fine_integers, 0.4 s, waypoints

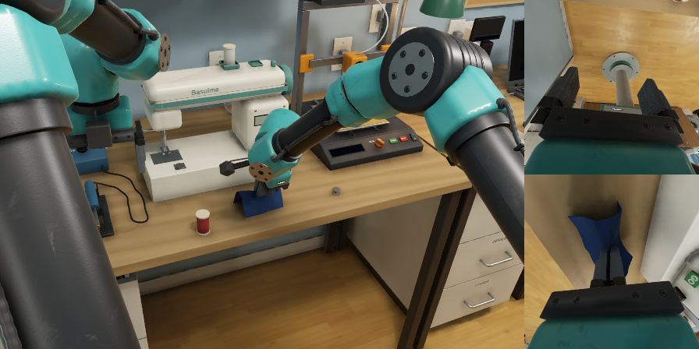R 799 -72 50, 34 5 -94, 92 19 35, 3. L 609 250 284, 0 0 -100, 0 -100 0, 94. Camera -64 214 699, 79 -26 -56, -29 -96 3
79864,-7198,4988,18171,22313,3799,255,60908,25033,28354,31411,1,-3,9400

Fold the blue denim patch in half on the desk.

80046,-7427,5792,18292,20236,5119,0,60911,25037,28349,31415,1,0,9400
